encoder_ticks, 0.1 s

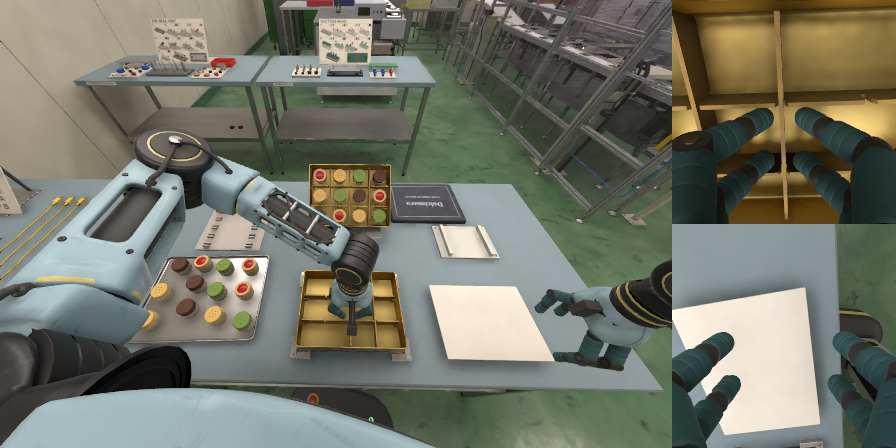R joints 86 94 -92 129 87 -85 -150, 347 -363 972, 0 0 -100, -100 -8 0, 70, tips 19 -43 131, 19 43 131, -19 43 131, -19 -43 131. L joints 93 23 -115 120 80 -68 19, 323 37 883, 0 0 -100, -20 98 0, 14, tips 19 15 131, 19 -15 131, -19 -15 131, -19 15 131. Torso joints 732. Base. Head 15 50. Camera 128 18 1428, 62 17 -77, 26 -97 0
3029,3117,1005,3512,3035,1075,341,70,19,-43,131,19,43,131,-19,43,131,-19,-43,131,3110,2308,737,3410,2962,1277,2268,14,19,15,131,19,-15,131,-19,-15,131,-19,15,131,732,0,0,2048,2217,2616

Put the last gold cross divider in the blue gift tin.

3031,3118,1007,3513,3037,1073,341,69,19,-43,130,19,43,131,-19,43,131,-19,-43,131,3164,2330,757,3439,3019,1262,2253,14,19,15,131,19,-15,131,-19,-15,131,-19,15,131,731,0,0,2048,2217,2616
